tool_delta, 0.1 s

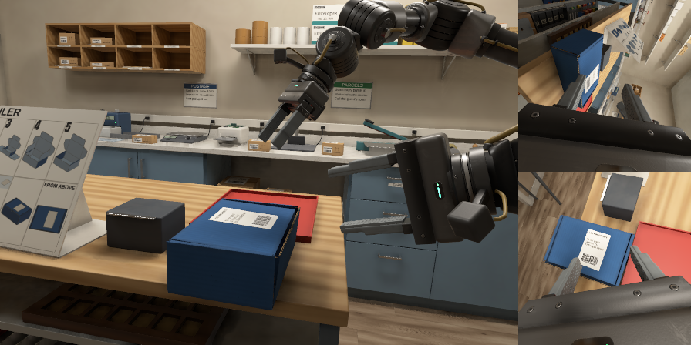R 27 70 676, -59 80 -16, -27 -1 96, 80. L 111 115 416, -81 31 50, -26 -95 16, 60. Base. Camera 298, 1 20 98, 100 -4 0

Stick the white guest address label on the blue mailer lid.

R497507471497498506503 L500500500 B500500500
